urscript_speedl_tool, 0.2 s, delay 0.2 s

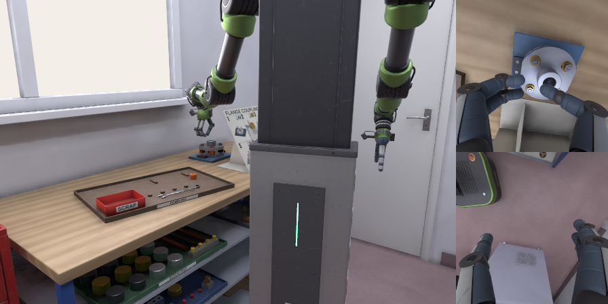R 647 392 1423, 0 100 0, 35 0 94, 126, tips 0 -75 146, 12 74 147, -12 74 147. L -117 317 1701, 1 100 2, 53 -2 85, 22, tips 0 20 129, 12 -18 131, -12 -19 130. Base. Camera 436, 0 23 97, 100 1 0

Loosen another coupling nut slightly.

speedl(in_tool([0.000, 0.000, 0.000, 0.00, 0.00, 0.00]), a=5) # right
rq_move(0) # right
set_thumb([0.000, 0.000, 0.000]) # right
set_index([0.000, 0.000, 0.000]) # right
set_middle([0.000, 0.000, 0.000]) # right
speedl(in_tool([-0.028, 0.000, 0.006, 0.00, 0.03, 0.68]), a=5) # left
rq_move(210) # left
set_thumb([0.000, 0.000, 0.000]) # left
set_index([0.000, 0.000, 0.000]) # left
set_middle([0.000, 0.000, 0.000]) # left
set_base([0.000, 0.000, 0.00])
